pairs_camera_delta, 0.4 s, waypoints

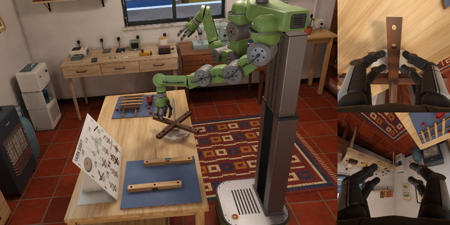R 110 -561 2105, -51 42 75, -62 43 -66, 70, tips 18 -43 147, 18 43 146, -18 43 146, -18 -43 147. L -28 30 1834, 10 87 48, 61 -43 66, 36, tips 19 26 146, 18 -26 146, -18 -26 146, -18 26 147. Base. Camera 1032, -7 -87 -50

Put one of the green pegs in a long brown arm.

R: position x=+1 y=+0 z=-1 rotation rx=+0.1 ry=+0.0 rz=+0.0 grip=-1 thumb thumb_x=+0 thumb_y=+1 thumb_z=+0 index index_x=+0 index_y=+0 index_z=+0 middle middle_x=+0 middle_y=+0 middle_z=+0 ring ring_x=+0 ring_y=+0 ring_z=+0 | L: position x=-22 y=-43 z=-24 rotation rx=-3.0 ry=-15.7 rz=-4.8 grip=+1 thumb thumb_x=+0 thumb_y=+0 thumb_z=+0 index index_x=+0 index_y=+0 index_z=+0 middle middle_x=+0 middle_y=+1 middle_z=+0 ring ring_x=+0 ring_y=+0 ring_z=+0 | base forward=+0 left=+0 turn_left=+0.0
